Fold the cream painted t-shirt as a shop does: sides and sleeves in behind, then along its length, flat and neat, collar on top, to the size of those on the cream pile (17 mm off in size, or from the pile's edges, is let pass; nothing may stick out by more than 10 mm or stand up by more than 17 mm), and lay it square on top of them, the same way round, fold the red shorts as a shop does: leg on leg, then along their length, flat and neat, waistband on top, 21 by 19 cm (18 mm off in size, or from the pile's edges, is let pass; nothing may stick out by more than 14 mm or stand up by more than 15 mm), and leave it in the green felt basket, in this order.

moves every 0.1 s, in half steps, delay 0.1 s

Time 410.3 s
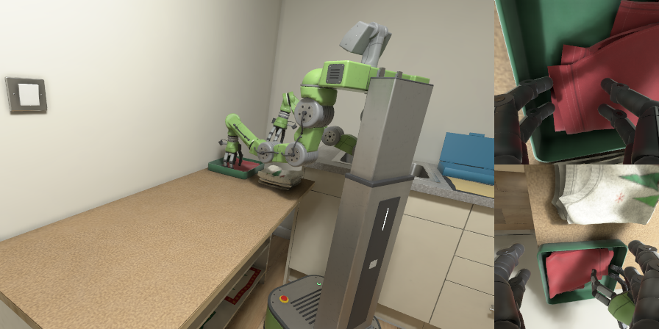C516 R545571609480598492460484410125t518429647i518570647m482571647r482430647e614547575 L490606601508599515547483587057t518536647i518464646m482463647r482537646e534566536

L492498479m500499500
L493498481
L493498484
L497498486m500499500
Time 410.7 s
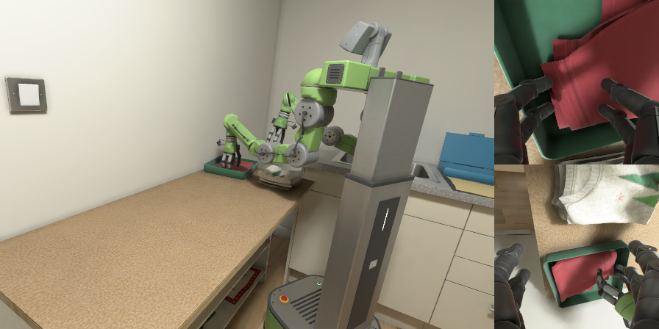C516 R545571609480598492460484410125t518429647i518570647m482571647r482430647e614547575 L488606597508599515547483587057t518536647i518464647m482463647r482537646e533567534

L499498490
L499498495m500499500
Lm500499500
hold
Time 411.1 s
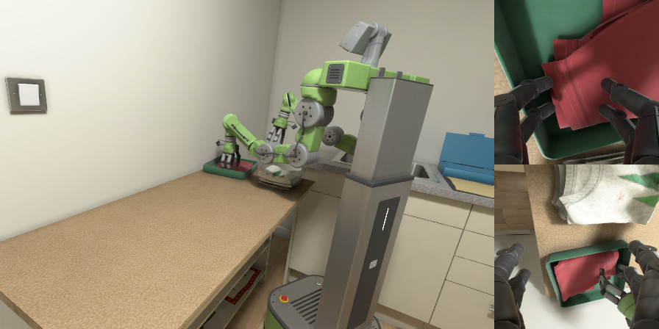C516 R545571609480598492460484410125t518429647i518570647m482571647r482430647e614547575 L488606596508599515547483587057t518536647i518464647m482464647r482537646e533567533

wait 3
Lm500498500
hold
hold
L501500498499496502500
L498500499496490502500
L496498502493484503500
L495498504493480503500
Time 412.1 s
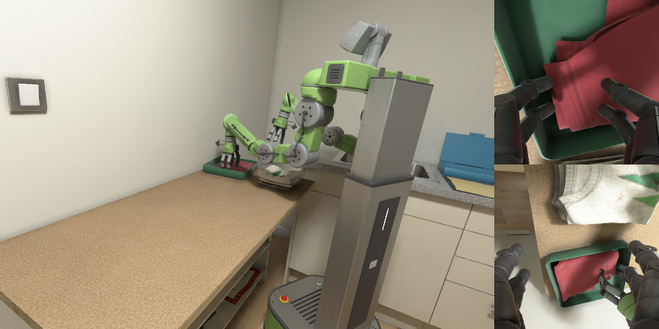C516 R545571609480598492460484410125t518429647i518570647m482571647r482430647e614547575 L487606596506599513541486590057t518536647i518464647m482464647r482537646e533566534

L498498503493482503500
L499500502492486505500m500501500
L502504501493492503500m500501500
L501510498493498503500
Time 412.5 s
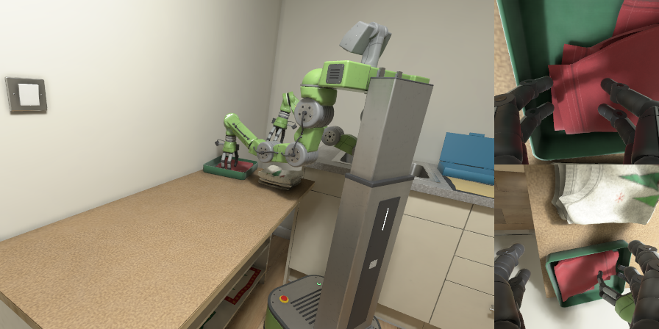C516 R545571609480598492460484410125t518429647i518570647m482571647r482430647e614547575 L486606597503600508532491594056t518536647i518464647m482463647r482537646e533566536

L502510497
L504508498
hold
hold
